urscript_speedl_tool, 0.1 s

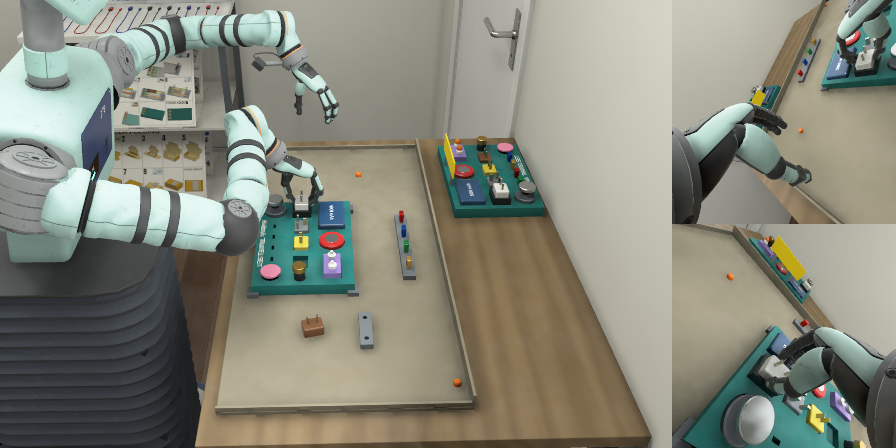R -79 808 1196, 2 100 0, 100 -2 1, 23, tips 13 21 104, 17 56 106, 3 56 105. L -58 724 1413, 0 100 0, -86 0 51, 65, tips 13 0 104, 18 -78 105, 3 -77 105. Base. Camera 1670, -1 59 81, 100 1 0

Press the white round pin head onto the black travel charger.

speedl(in_tool([-0.002, 0.001, -0.019, 0.00, 0.00, 0.00]), a=5) # right
rq_move(231) # right
set_thumb([0.000, 0.000, 0.000]) # right
set_index([0.000, 0.000, 0.000]) # right
set_middle([0.000, 0.000, 0.000]) # right
speedl(in_tool([0.000, 0.000, 0.000, 0.00, 0.00, 0.00]), a=5) # left
rq_move(50) # left
set_thumb([0.000, 0.000, 0.000]) # left
set_index([0.000, 0.000, 0.000]) # left
set_middle([0.000, 0.000, 0.000]) # left
set_base([0.000, 0.000, 0.00])
